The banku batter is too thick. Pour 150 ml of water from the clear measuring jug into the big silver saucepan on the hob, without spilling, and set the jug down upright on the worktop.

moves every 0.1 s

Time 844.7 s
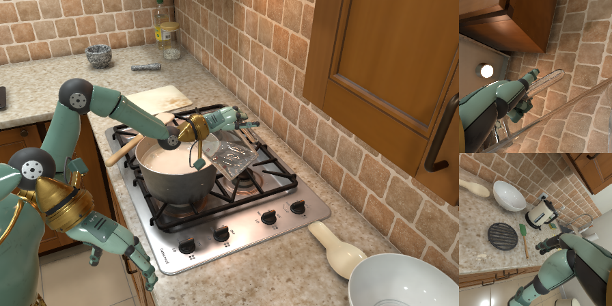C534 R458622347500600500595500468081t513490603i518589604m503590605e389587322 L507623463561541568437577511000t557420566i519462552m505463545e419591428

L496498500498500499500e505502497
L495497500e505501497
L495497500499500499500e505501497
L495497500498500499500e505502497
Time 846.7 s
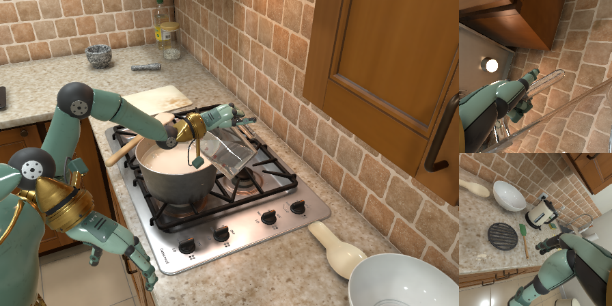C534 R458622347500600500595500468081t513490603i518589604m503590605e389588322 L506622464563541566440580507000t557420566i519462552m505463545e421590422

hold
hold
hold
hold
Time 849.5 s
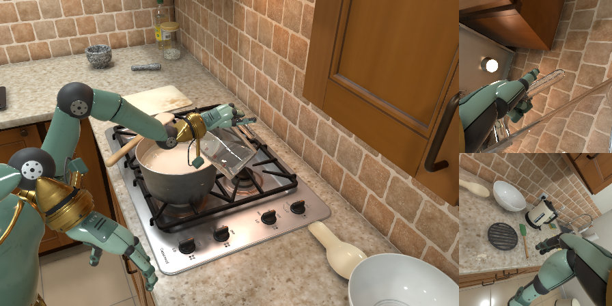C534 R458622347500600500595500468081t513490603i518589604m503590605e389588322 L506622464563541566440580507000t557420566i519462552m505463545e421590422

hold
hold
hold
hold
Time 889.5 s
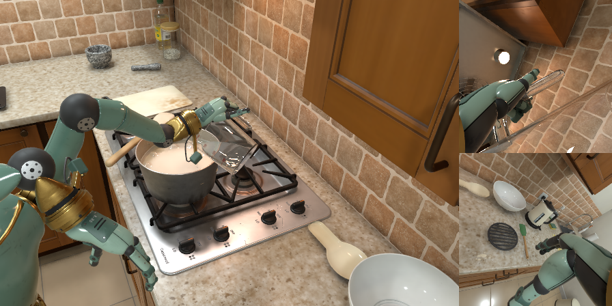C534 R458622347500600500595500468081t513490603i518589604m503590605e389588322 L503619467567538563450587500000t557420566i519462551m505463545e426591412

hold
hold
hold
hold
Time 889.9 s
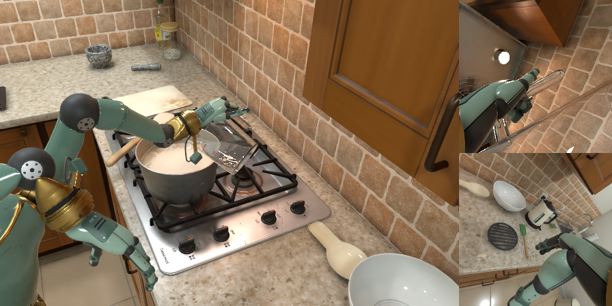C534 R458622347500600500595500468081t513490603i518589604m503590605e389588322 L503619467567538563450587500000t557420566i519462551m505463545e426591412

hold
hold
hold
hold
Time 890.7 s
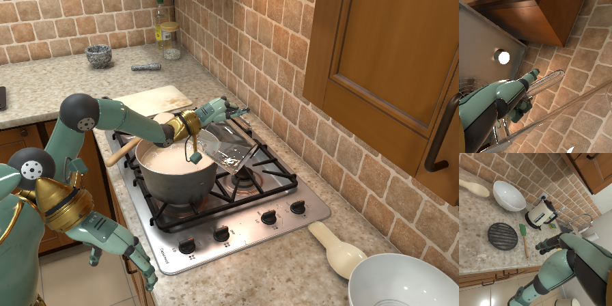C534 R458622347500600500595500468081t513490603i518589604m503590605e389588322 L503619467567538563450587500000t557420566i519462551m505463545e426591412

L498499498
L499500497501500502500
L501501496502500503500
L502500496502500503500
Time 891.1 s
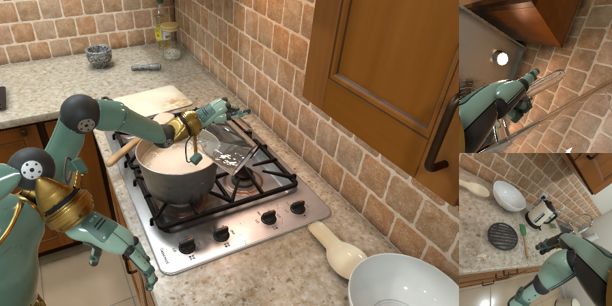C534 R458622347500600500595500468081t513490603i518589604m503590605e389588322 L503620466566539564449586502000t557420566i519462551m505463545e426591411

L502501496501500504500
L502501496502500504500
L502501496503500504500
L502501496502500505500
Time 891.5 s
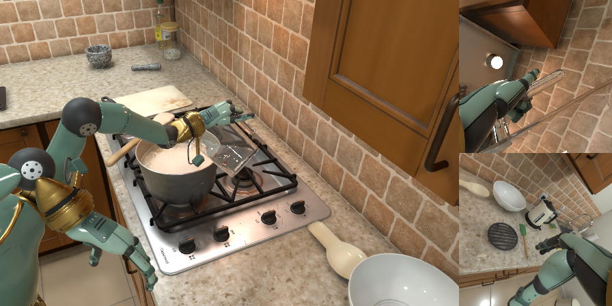C534 R458622347500600500595500468081t513490603i518589604m503590605e389588322 L505621465564540566444583505000t557420566i519462551m505463545e428592409

L502501496502500505500
L502502496503500505500
L503502496503500505500
L503502496503501505500
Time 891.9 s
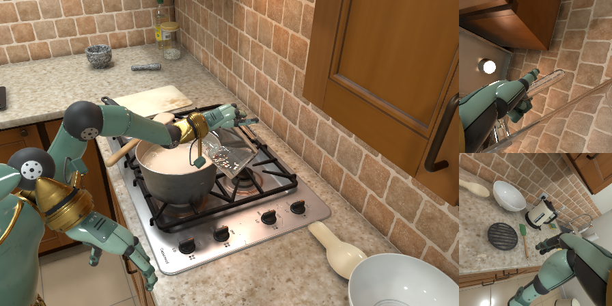C534 R458622347500600500595500468081t513490603i518589604m503590605e389588322 L507622464561542568438578508000t557420566i519462551m505463545e429593407

L503502496503501506500
L502502496503500506500
L502503496503500505500
L501503496502500505500
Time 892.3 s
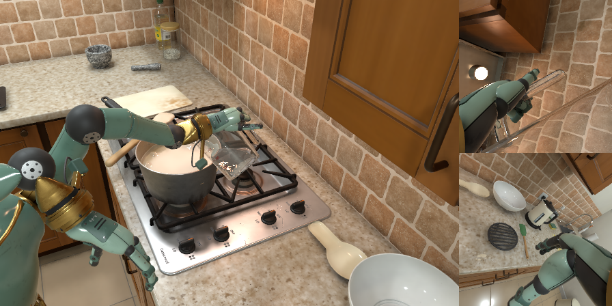C534 R458622347500600500595500468081t513490603i518589604m503590605e389588322 L509624463558543569432572512000t557420566i519462551m505463545e430594406

L501502496502500505500
L501502497503500505500
L501502497503500504500
L500502497502500504500
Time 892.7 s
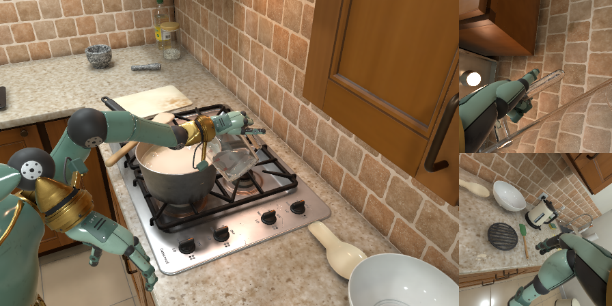C534 R458622347500600500595500468081t513490603i518589604m503590605e389588322 L511625462555544571427567515000t557420566i519462551m505463545e431595404

L500502497502500504500
L500501497502500504500
L500501498502500504500
L500501498
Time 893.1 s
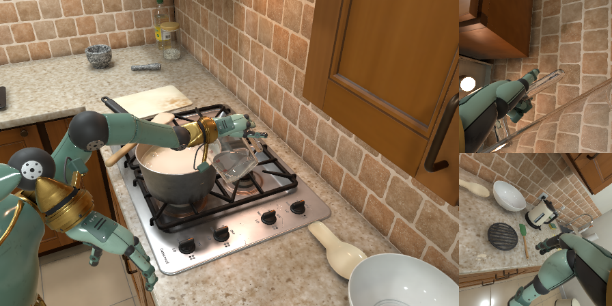C534 R458622347500600500595500468081t513490603i518589604m503590605e389588322 L511627461552545573423562517000t557420566i519462551m505463545e432595403

L499500499501500502500
hold
L497499499
hold
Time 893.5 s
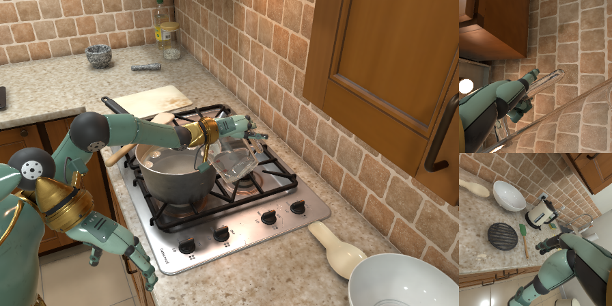C534 R458622347500600500595500468081t513490603i518589604m503590605e389588322 L512627461551545573422561518000t557420566i519462551m505463545e432596403

hold
L498500497
L499501495500501501500
L500502494
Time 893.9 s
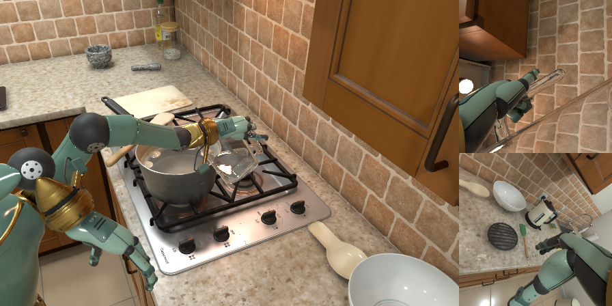C534 R458622347500600500595500468081t513490603i518589604m503590605e389588322 L512628460552545573422560518000t557420566i519462551m505463545e433596402

L500501493500501502500
L501501491501502503500
L503502489502502503500
L504504488502502503500
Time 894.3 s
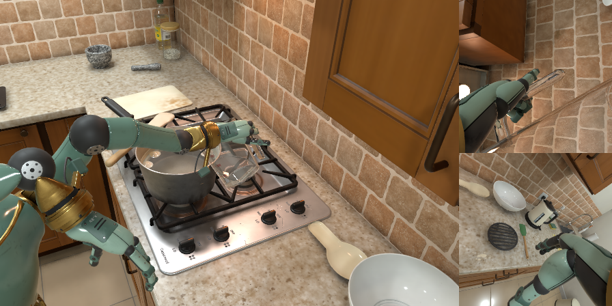C534 R458622347500600500595500468081t513490603i518589604m503590605e389588322 L514629457552545573421558521000t557420566i519462551m505463545e433597401

L505505487502502504500
L506505486503503504500
L506505484503503505500
L506506483503503505500
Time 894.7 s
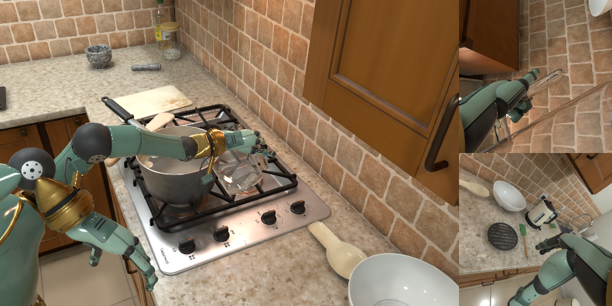C534 R458622347500600500595500468081t513490603i518589604m503590605e389588322 L517632451552545572419552526000t557420566i519462551m505463545e435599397

L506508481504503505500
L506508480504504505500
L507508480504504506500
L507508480504504506500
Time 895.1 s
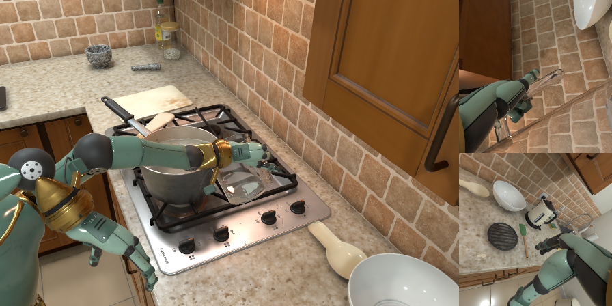C534 R458622347500600500595500468081t513490603i518589604m503590605e389588322 L521636443552545573417544533000t557420566i519462551m505463545e436602393

L507509479504504506500
L507509479505505506500
L507509479505505506500
L506508478505504506500
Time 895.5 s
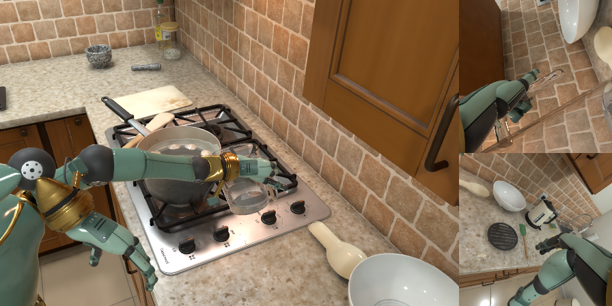C534 R458622347500600500595500468081t513490603i518589604m503590605e389588322 L525640435554544572416535541000t557420566i519462551m505463545e438605389

L506509478505504506500
L506509478505505506500
L506509479505505505500
L506509478506505505500
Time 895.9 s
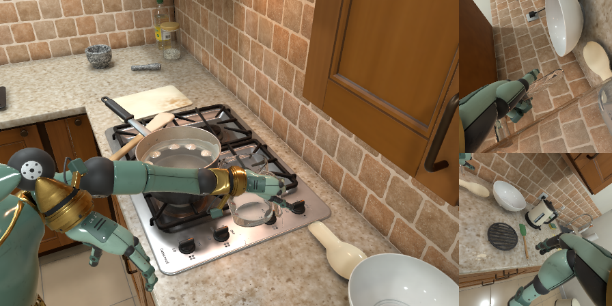C534 R458622347500600500595500468081t513490603i518589604m503590605e389588322 L529644425555542572416525549000t557420566i519462551m505463545e439609385

L507508478506505505500
L507508478505505505500
L506508478505505505500
L506508478505505505500
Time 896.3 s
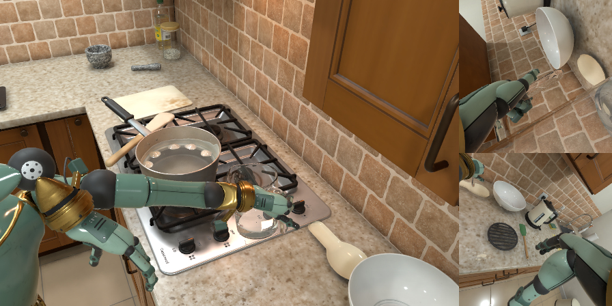C534 R458622347500600500595500468081t513490603i518589604m503590605e389588322 L533648416557540572419515557000t557420566i519462551m505463545e440613382

L505507479505505505500
L505507480505505504500
L504506480505505504500
L504506481504504504500
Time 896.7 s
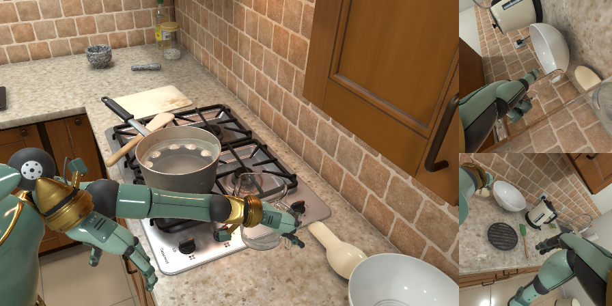C534 R458622347500600500595500468081t513490603i518589604m503590605e389588322 L537652407560538570422506563000t557420566i519462551m505463545e441617381

L504505481504504503500
L504505481504505503500
L504504482504505503500
L503503483503504502500
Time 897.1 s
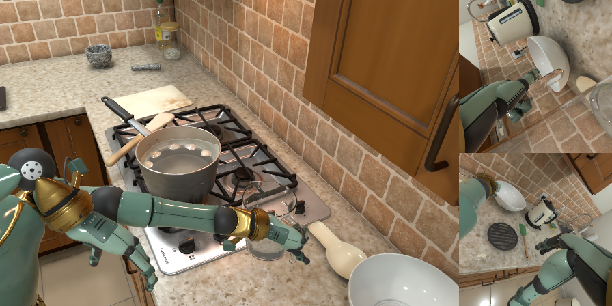C534 R458622347500600500595500468081t513490603i518589604m503590605e389588322 L540654399563537569426499568000t557420566i519462551m505463545e443620380

L503502483502504501500
L503501484502504501500
L502501486502503502500
L502500487501503501500
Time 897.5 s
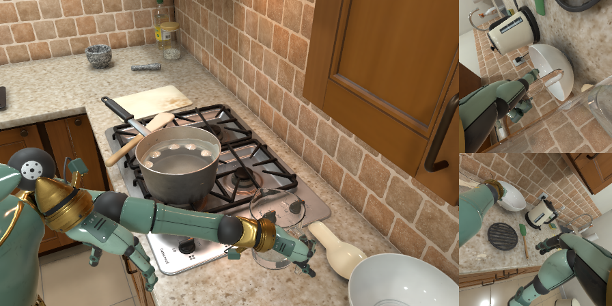C534 R458622347500600500595500468081t513490603i518589604m503590605e389588322 L543656393566536567430496571000t557420566i519462551m505463545e444623381

L501499487500504500500
L501499488500503501500
L500499489501503501500
L499499491
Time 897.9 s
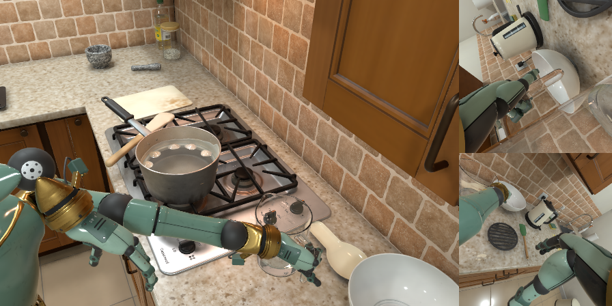C534 R458622347500600500595500468081t513490603i518589604m503590605e389588323 L545655388568536564433496574000t557420566i519462551m505463545e446625382

L498500492501502500500
L498500493
L498499494500502501500
hold
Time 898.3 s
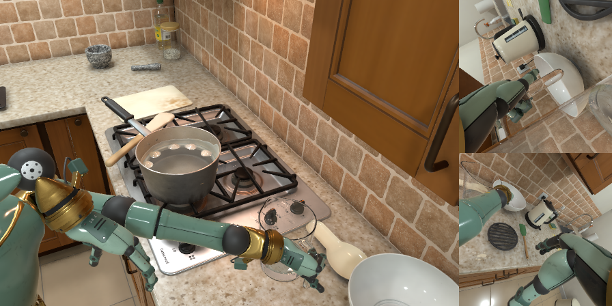C534 R458622347500600500595500468081t513490603i518589604m503590605e389588323 L546656384570536562435496576000t557420566i519462551m505463545e447627383

L496499498
hold
hold
hold
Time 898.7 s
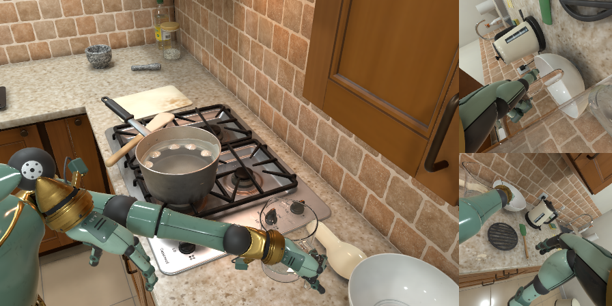C534 R458622347500600500595500468081t513490603i518589604m503590605e389588323 L547656384570536562435496576000t557420566i519462551m505463545e447628383

hold
R497501499 L495500500
R497505499e505507500 L495504500e502510501
R498513499e505515500 L494512500e502518501
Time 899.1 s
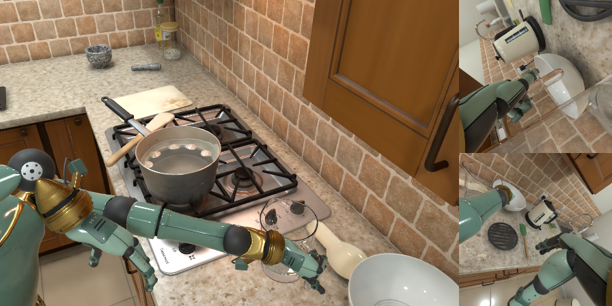C534 R458623347500600500595500468081t513490603i518589604m503590605e389588322 L547657384570536561435497576000t557420566i519462551m505463545e447629383

R498521499e505521500 L495520499e502524502
R498525499e505522500 L496524500e503528503
R498523499e504522500 L496522500e503526503
R498521499e505522500 L495520500e502524503
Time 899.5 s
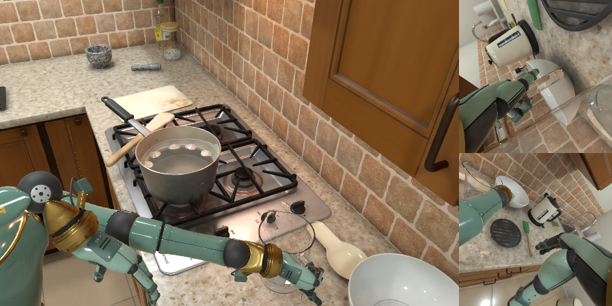C534 R458633347500600500595500467081t513490603i518589604m503590605e389597322 L547667384570536561435496576000t557420566i519462551m505463545e447638382

R497519500e505522500 L495517500e502523503
R497516499e505522501 L495515500e503522504
R497509499e506519501 L495509500e503517505
R498503499e506511501 Le503509505
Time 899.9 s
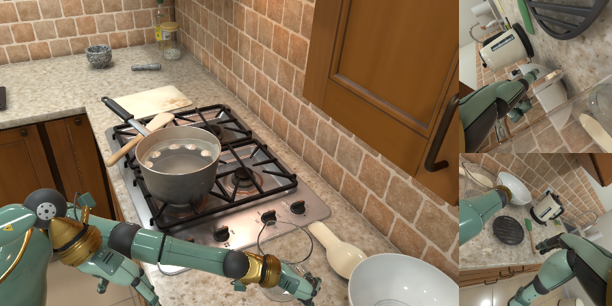C534 R458639347500600500595500468081t513490603i518589604m503590605e389605322 L547673384570536561435496576000t557420566i519462551m505463545e447645383

hold
hold
hold
hold
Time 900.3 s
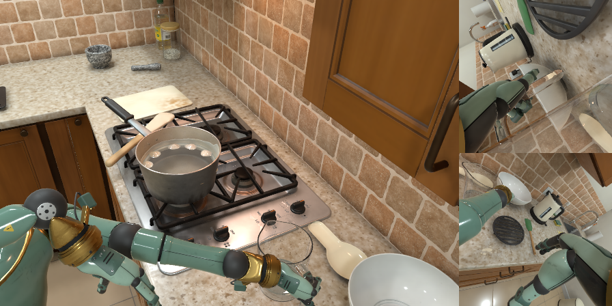C534 R458639347500600500595500468081t513490603i518589604m503590605e389605322 L547673384570536561435496576000t557420566i519462551m505463545e447645383

L495500500501500501500
L495502500
L495503500
L495504500501500501500
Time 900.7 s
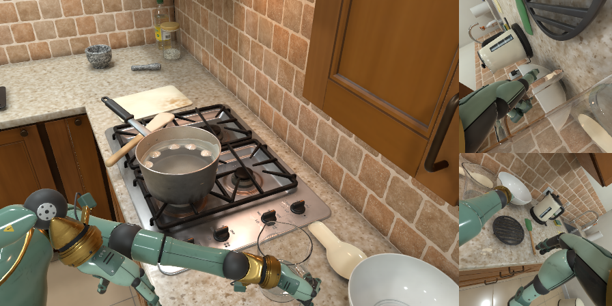C534 R458639347500600500595500468081t513490603i518589604m503590605e389605322 L547674384570536562435496576000t557420566i519462551m505463545e447646383

L495504500
L495504500
L495504500501500502500
L495504500
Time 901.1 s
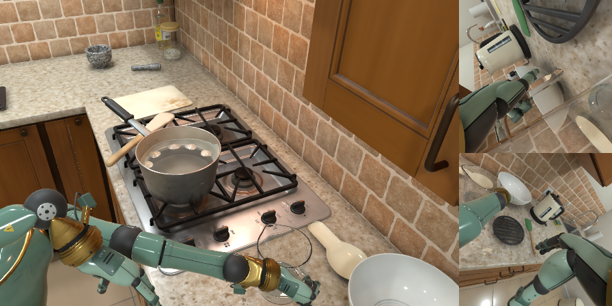C534 R458639347500600500595500468081t513490603i518589604m503590605e389605322 L546677384570536562435495576000t557420566i519462551m505463545e447647383

L496504500
L496503500
L495502501
L495502501
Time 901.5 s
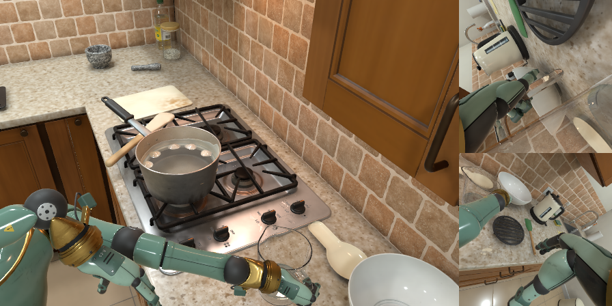C534 R458639347500600500595500468081t513490603i518589604m503590605e389605322 L547678384569537562435494576000t557420566i519462551m505463545e448648383

hold
L495501500
hold
hold
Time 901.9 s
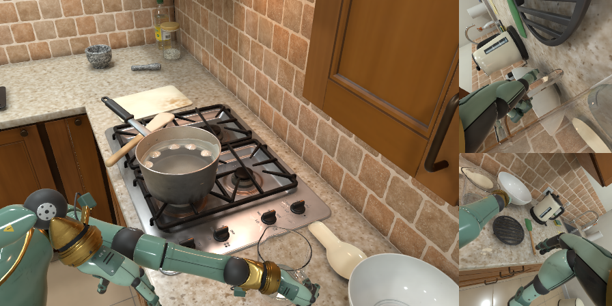C534 R458639347500600500595500468081t513490603i518589604m503590605e389605322 L547679384569537562435494576000t557420566i519462551m505463545e448649383

L495500500
hold
hold
L496500500500500500500i500500499m500499500
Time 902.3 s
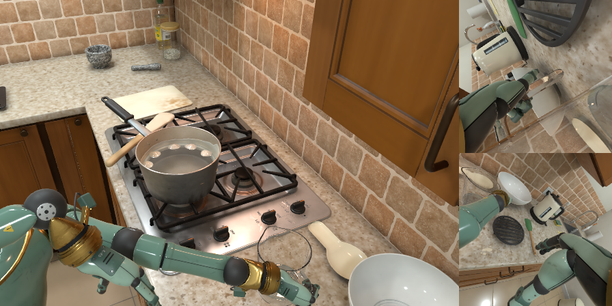C534 R458639347500600500595500468081t513490603i518589604m503590605e389605322 L546679384569537562435494576000t557420566i519462551m505463545e448649383

Li500498516m500500518
Li500480533m499486539
Li500474532m499467544
Lt497499500i501473521m499466530
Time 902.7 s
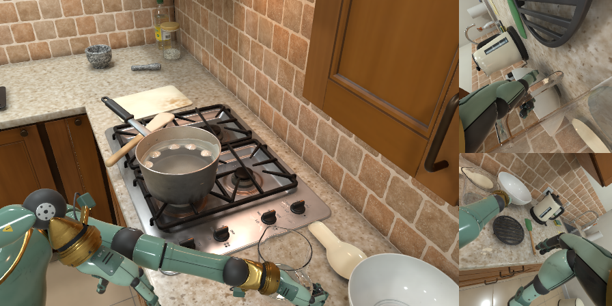C534 R458639347500600500595500468081t513490603i518589604m503590605e389605323 L546679384569537562435494576000t555419567i518449581m504454582e448649383

L497500501i501486507m500477511
Li501492502m500490502
Lt501501500
L495499501t502502500
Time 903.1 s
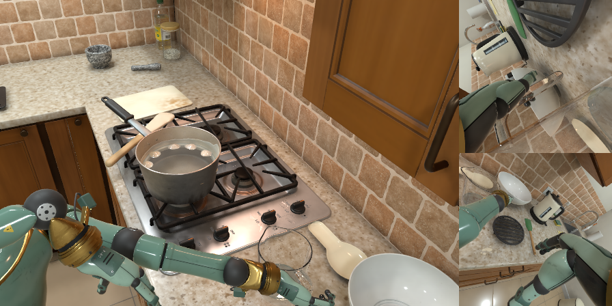C534 R458639347500600500595500468081t513490603i518589604m503590605e389605323 L546679384569537562435494576000t552418567i520433588m504430593e448649383

L494499501i500499500
L494499501t502502501
L493499501t500500501
L492500501t501500500
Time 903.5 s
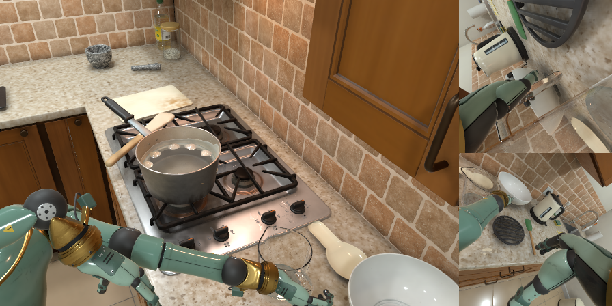C534 R458639347500600500595500468081t513490603i518589604m503590605e389605323 L545679384569537562435494576000t554420567i520432588m504429593e447647381

L492500501t500499500
L493499500
L494499500
L495500500
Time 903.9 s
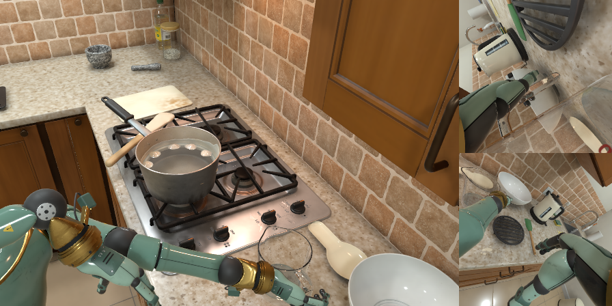C534 R458639347500600500595500468081t513490603i518589604m503590605e389605323 L543679385569537562435494576000t555420567i520432588m504429593e445646380

L495499500
L495499500
hold
L496499499
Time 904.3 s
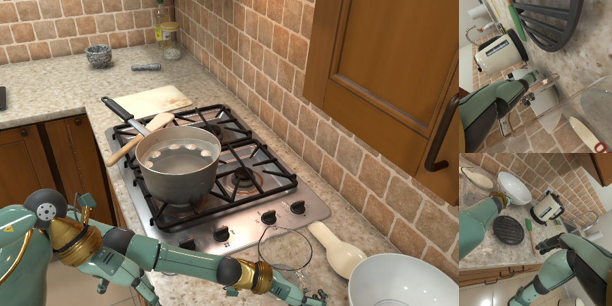C534 R458639347500600500595500468081t513490603i518589604m503590605e389605323 L543680384569537562435494576000t554419567i520432588m504429593e445645379

hold
hold
L496500499
hold
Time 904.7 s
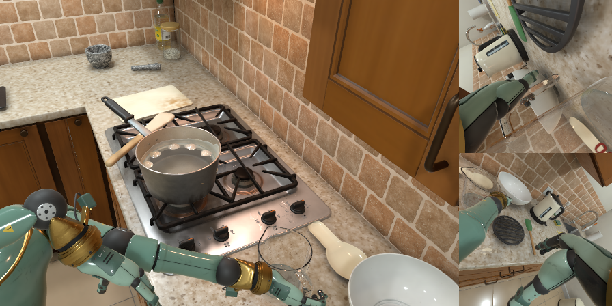C534 R458639347500600500595500468081t513490603i518589604m503590605e389605323 L542680384569537562435494576000t554419567i520432588m504429593e444645378

hold
hold
hold
hold
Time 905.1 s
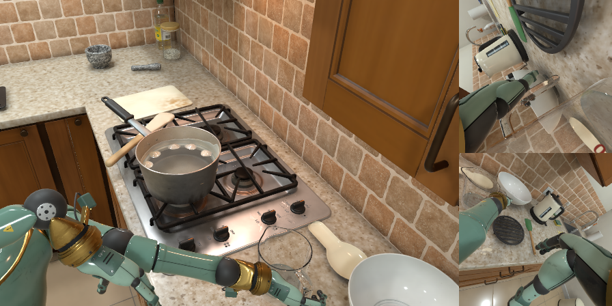C534 R458639347500600500595500468081t513490603i518589604m503590605e389605323 L542680384569537562435494576000t554419567i520432588m504429593e444645378

hold
hold
hold
hold
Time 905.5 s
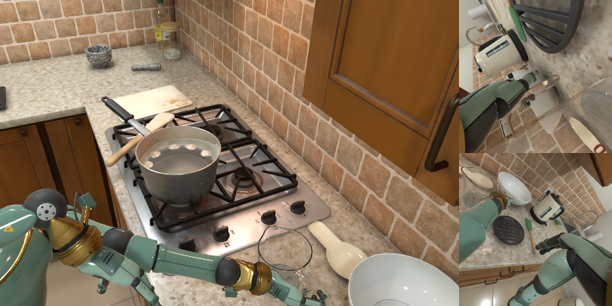C534 R458639347500600500595500468081t513490603i518589604m503590605e389605323 L542680384569537562435494576000t554419567i520432588m504429593e444645378

hold
hold
Le503502505
Le504501505
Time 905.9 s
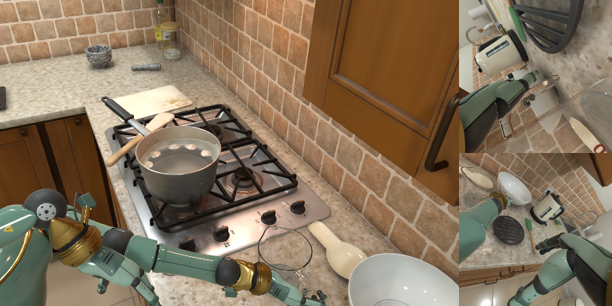C534 R458639347500600500595500468081t513490603i518589604m503590605e389605323 L542680384569537562435494576000t554419567i520432588m504429593e444645378

Le504500506
Le504499507
Le505497510
Le506495513
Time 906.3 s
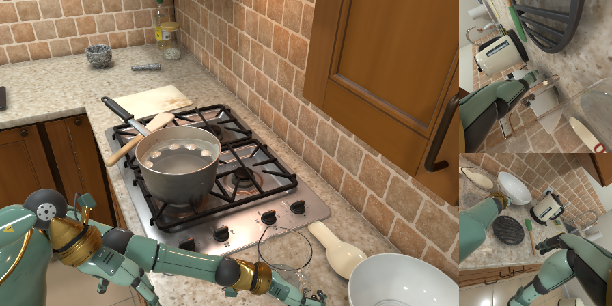C534 R458639347500600500595500468081t513490603i518589604m503590605e389605323 L542680384569537562435494576000t554419567i520432588m504429593e444645378

Le508491518
Le510488524
Le512487529
Le512487532
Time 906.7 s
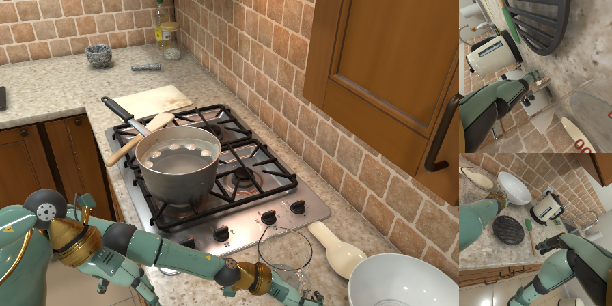C534 R458639347500600500595500468081t513490603i518589604m503590605e389605323 L541683386565540564434489574000t554419567i520432588m504429593e446643382

Le512490532
L501487492
L498495495
L497501494
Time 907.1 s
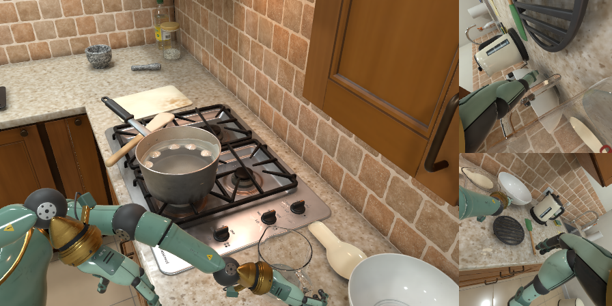C534 R458639347500600500595500468081t513490603i518589604m503590605e389605323 L543679384569537562435495576000t554419567i520432588m504429593e448640390

L497500492
L496500492
L495501493
L493500492
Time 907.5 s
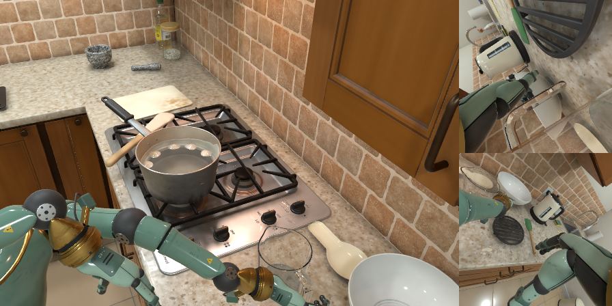C534 R458639347500600500595500468081t513490603i518589604m503590605e389605323 L543679380569537562435494576000t554419567i520432588m504429593e449641389

L491499492
L488498491
L486497490e497495497
L485494489
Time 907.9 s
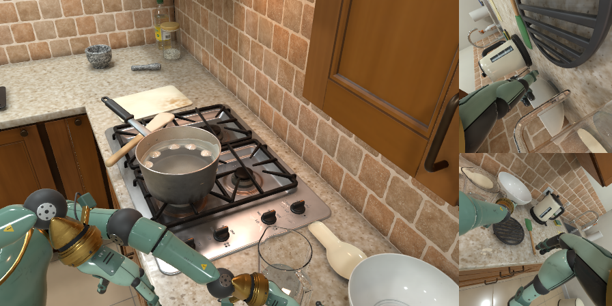C534 R458639347500600500595500468081t513490603i518589604m503590605e389605323 L539678376569537562435494576000t554419567i520432588m504429593e447639386

L484493490
L484491489
L485487489
L485484490
